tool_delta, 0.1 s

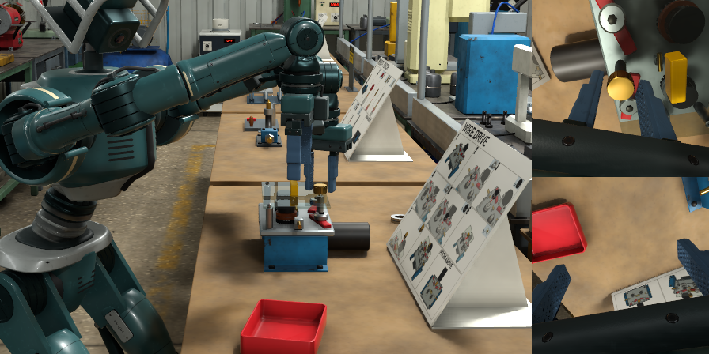R 58 317 1422, 0 100 0, 19 0 98, 110. L 110 416 1684, 0 100 0, -92 0 38, 35. Base. Camera 554, 0 23 97, 100 -1 0

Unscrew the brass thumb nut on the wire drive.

R500500500 L500500500500500557500 B500500500
